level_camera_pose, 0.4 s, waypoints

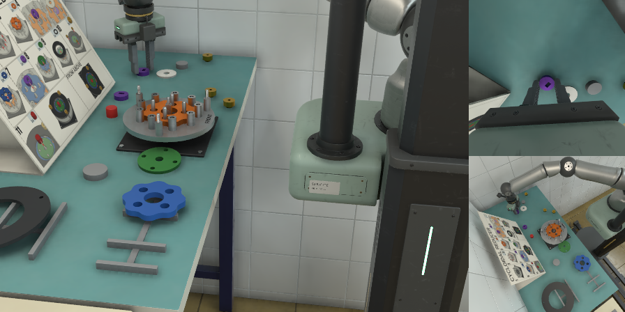R -214 595 1496, 0 100 0, 80 0 60, 31. Camera 614, 0 49 87, 100 -1 0
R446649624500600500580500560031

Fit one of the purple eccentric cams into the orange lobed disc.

R446641621500600500581500559000
